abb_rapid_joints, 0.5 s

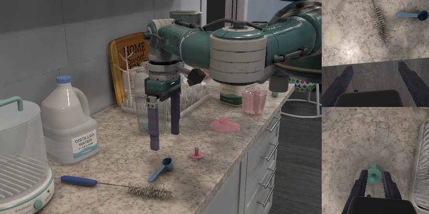R joints 69 6 -77 47 49 -57 35, 547 -58 112, 51 9 -85, 19 -98 2, 26. L joints 75 83 -74 119 89 -92 36, 268 323 193, 0 0 -100, 0 -100 0, 80. Torso joints 710. Camera -91 930 520, 49 -80 -34, -86 -51 -3
T_ROB_R: MoveAbsJ [69.2,6.2,-76.8,47.3,49.2,-57.3,35.0], vmax, fine, tool0;
T_ROB_R: g_MoveTo 26.5;
T_ROB_L: MoveAbsJ [75.3,82.7,-74.0,119.5,89.1,-92.1,36.5], vmax, fine, tool0;
T_ROB_L: g_MoveTo 80.0;
Set_torso [710.4];

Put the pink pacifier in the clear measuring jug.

T_ROB_R: MoveAbsJ [69.7,9.0,-76.7,53.9,48.5,-60.5,37.9], vmax, fine, tool0;
T_ROB_R: g_MoveTo 36.2;
